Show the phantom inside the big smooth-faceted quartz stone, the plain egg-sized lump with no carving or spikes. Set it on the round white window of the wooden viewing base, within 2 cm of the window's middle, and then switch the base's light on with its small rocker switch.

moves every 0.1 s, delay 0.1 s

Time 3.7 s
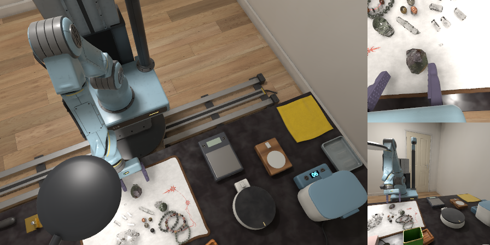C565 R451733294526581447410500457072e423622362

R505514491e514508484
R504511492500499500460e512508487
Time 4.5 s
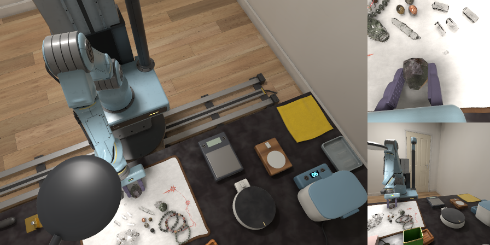C565 R454739291526581447410500456040e431626355

R500500500500500500490
hold
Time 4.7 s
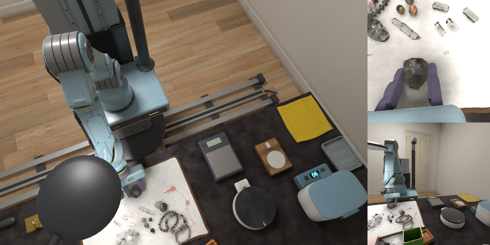C565 R454739291526581447410500456040e431626355

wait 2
R503489501
R507476502e498489522
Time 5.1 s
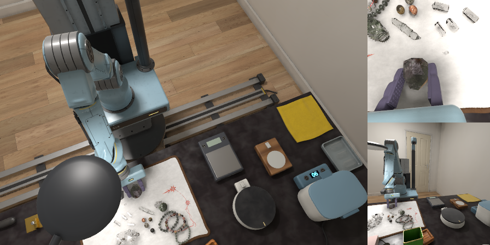C565 R454739291526581447410500456040e431626355

R511466503e496486530
R516463504500500499500
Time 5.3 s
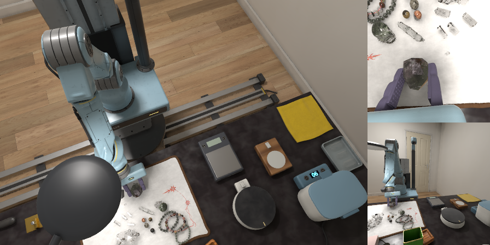C565 R455734291526581447410500456040e430624359

R527468507500499499500
R536477510500498500500
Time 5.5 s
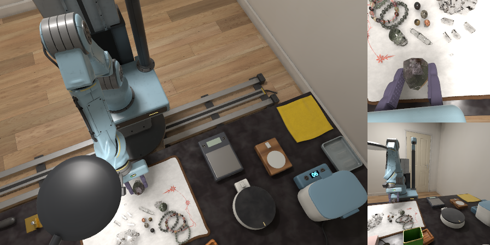C565 R459726292526580447410500456040e428621366

R539488510500497500500
R536494510499497500500
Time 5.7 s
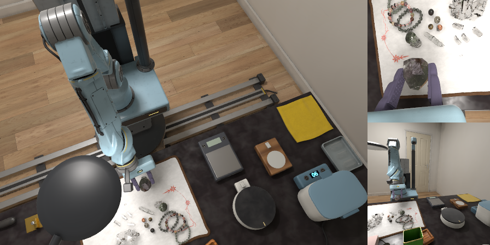C565 R466720294527581447411500455040e430619370

R534498509499497499500
R534499510499497499500
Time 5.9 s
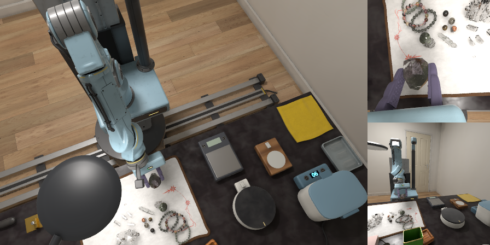C565 R474719296528580447412500453040e434619372

R535500510500497500500
R538500510500497500500
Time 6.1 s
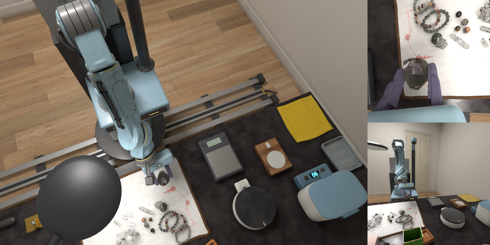C565 R481719298530580448413501451040e439619374

R542499511499497500500
R547500514499496500500
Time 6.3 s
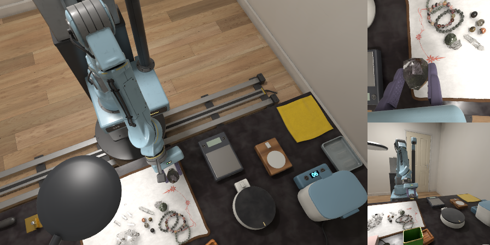C565 R490719301531580448414501449040e444620375

R550500514499496500500
R552500514499496499500
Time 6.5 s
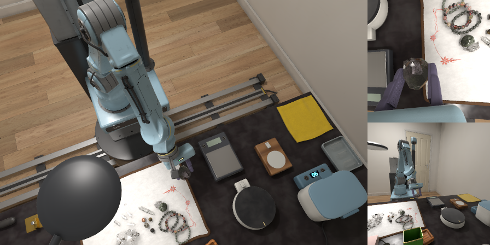C565 R500719303532580449415500447040e451621377

R554500515500496499500
R553499515500496500500
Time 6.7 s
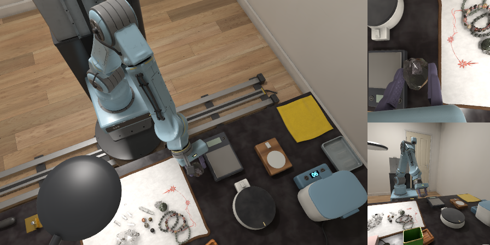C565 R511719306534579449417500445040e458623379

R551500514499495500500
R553500515499495499500
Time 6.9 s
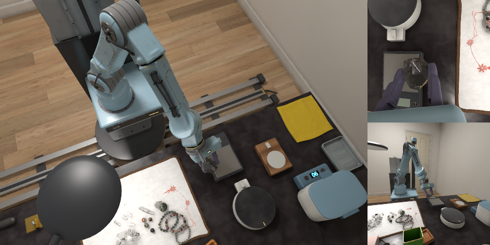C565 R523719309535579450418500442040e463625379

R552500515499496499500
R554499515499496499500
